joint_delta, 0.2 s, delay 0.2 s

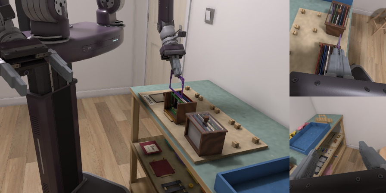R joints 82 -9 64 118 -70 -65 -171, 288 -434 354, 90 -24 -38, -26 -97 -1, 94. L joints 15 12 60 105 116 41 5, 404 147 222, 48 -47 -74, -71 -71 -1, 1. Torso joints 859. Base. Camera 668 -784 543, -37 83 -41, 91 42 4

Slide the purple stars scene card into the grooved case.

R501501500499498500501500 L490511520485523509481499 B500500500
